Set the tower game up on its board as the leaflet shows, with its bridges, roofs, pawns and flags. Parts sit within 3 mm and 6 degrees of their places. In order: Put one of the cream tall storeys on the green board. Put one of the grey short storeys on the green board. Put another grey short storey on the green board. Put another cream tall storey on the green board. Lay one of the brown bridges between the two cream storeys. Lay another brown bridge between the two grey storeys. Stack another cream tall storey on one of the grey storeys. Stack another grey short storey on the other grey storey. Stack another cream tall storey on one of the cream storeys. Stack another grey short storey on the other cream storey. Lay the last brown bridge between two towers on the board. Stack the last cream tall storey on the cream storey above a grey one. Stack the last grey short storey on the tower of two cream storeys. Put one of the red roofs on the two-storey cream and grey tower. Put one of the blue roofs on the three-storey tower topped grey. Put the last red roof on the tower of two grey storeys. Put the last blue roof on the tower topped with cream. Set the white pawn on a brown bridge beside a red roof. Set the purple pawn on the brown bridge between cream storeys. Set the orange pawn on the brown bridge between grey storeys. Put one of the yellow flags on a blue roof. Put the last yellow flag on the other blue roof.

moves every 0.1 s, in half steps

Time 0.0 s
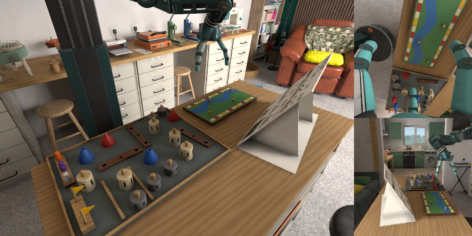C534 R527564454500600500543500410148t500416653i573542653m427542653e471500452

hold
R500504494500502500500t500506500i495497500m505497500
R499512486498508498500t500512500i490494500m510494500
R494526466498516496500i490494500m510494500
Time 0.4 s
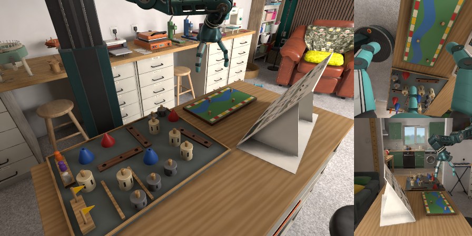C534 R527566452501600499540499408135t500424653i566538653m434538653e470501452

R487542447496526494500t500509500i491495500m509495500
R481552427496536492500t500506500i491495500m509495500
R470560413494544492500t500505500i491495500m509495500
R458558408494548492500t500505500i491495500m509495500
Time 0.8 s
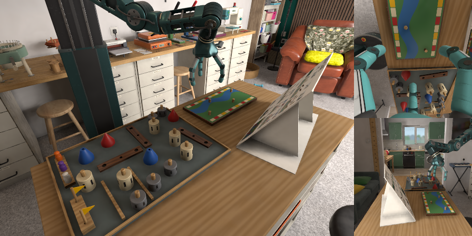C534 R524575438505600495517495402116t500432653i556533653m444533653e461518445

R444552409496552494500t500507500i491495500m509495500
R432544415498554494500t500508500i490495500m509495500
R422538420498554494500t500508500i490494500m510494500
R410532424500556496500t500508500i490494500m510494500
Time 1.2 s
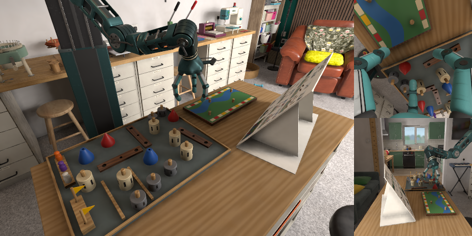C534 R507586417506599491472493404091t500442653i544526653m456526653e445536439

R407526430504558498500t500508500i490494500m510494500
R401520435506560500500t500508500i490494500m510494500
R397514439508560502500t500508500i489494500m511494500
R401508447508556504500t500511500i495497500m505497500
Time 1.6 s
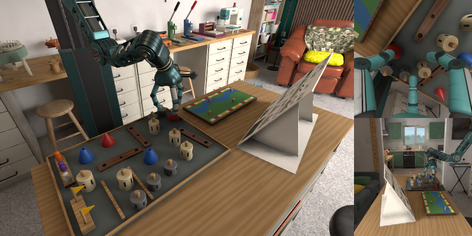C534 R488590405503600494438497422070t500450653i534520653m466520653e427547437

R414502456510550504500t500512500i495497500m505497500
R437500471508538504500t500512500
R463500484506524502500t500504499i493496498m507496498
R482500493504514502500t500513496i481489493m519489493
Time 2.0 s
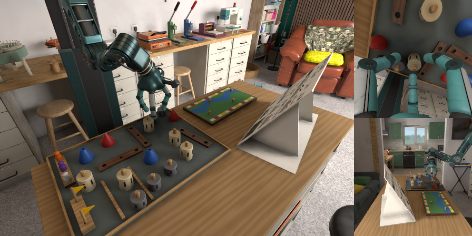C534 R474590398501600500418500443053t500463653i529517653m471517653e418551437

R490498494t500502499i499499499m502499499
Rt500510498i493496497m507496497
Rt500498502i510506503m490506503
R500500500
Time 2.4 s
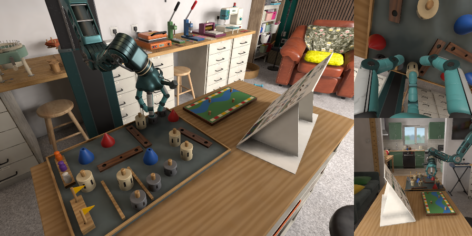C534 R473590398500600500416500445036t500471651i521512650m479512650e417551437

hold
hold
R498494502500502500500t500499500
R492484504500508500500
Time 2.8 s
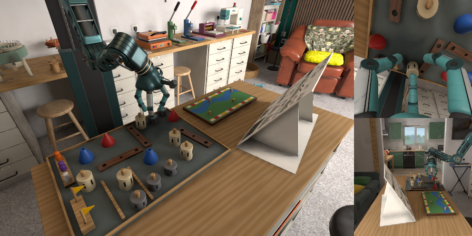C534 R472589398500600500416500446050t500467652i529516652m471517652e417551437

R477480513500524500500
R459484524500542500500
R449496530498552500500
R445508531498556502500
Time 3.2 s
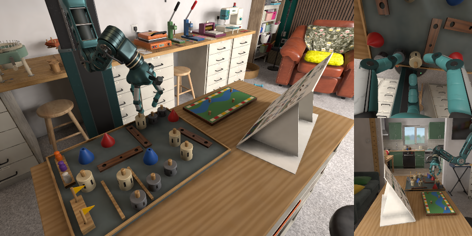C534 R463587403500600499403500475050t500467652i529517652m471517652e410556444

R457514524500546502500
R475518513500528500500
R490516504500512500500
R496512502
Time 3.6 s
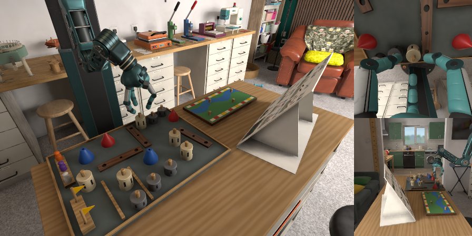C534 R458590406500600500400500494050t500467652i529517652m471517652e404560452

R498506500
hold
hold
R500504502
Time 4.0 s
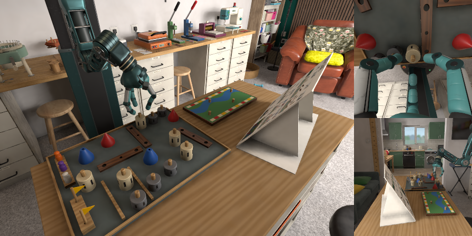C534 R458591406500600500400500494050t500467652i529517652m471517652e404560452

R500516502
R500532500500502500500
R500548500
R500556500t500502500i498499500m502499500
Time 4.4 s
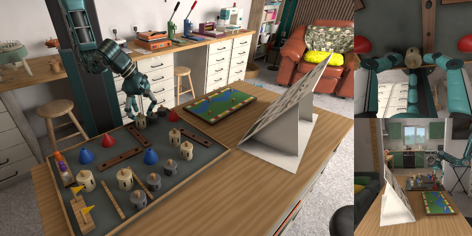C534 R458599406500600500400500495050t500467652i529517652m471517652e402561454

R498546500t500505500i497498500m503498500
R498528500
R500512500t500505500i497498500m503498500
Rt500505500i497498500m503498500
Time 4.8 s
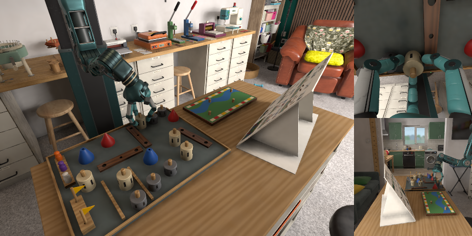C534 R458604406500600500400500495041t500472652i525515652m475515652e401561456

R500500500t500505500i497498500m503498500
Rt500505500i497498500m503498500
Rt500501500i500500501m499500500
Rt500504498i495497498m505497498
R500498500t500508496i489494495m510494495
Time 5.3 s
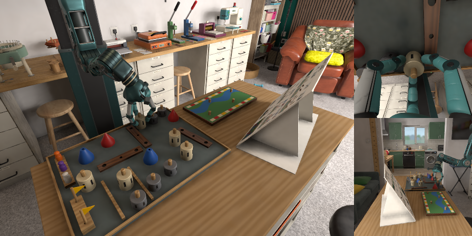C534 R458604406500600500400500495038t500475653i524514653m476514652e401561456

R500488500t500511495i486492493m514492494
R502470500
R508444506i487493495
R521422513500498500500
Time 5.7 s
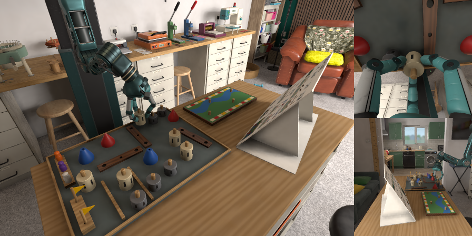C534 R459598406500600499400500495035t500476652i523513651m477513651e402561455

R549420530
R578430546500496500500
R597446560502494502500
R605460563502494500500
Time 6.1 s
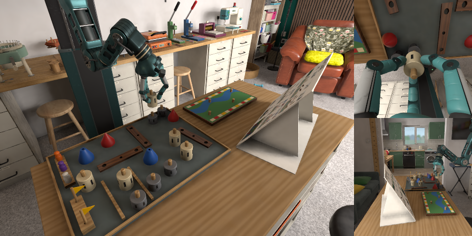C534 R473583415500600499400500491035t500476652i523513652m477513651e412558451

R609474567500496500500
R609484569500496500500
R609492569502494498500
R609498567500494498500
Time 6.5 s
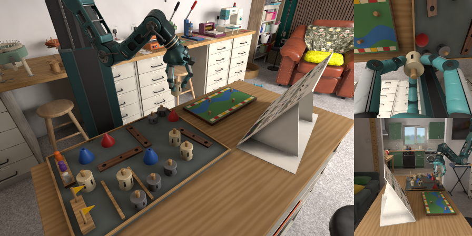C534 R494579428499600500401499488035t500476652i523513652m477513651e427552452

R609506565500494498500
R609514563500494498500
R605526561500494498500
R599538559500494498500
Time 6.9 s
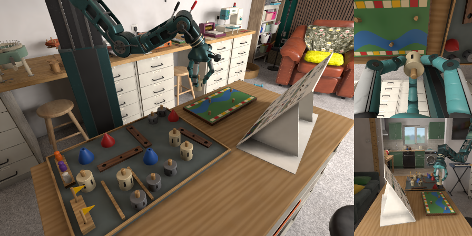C534 R520582444499600500401498483035t500476652i523513652m477513651e443543456

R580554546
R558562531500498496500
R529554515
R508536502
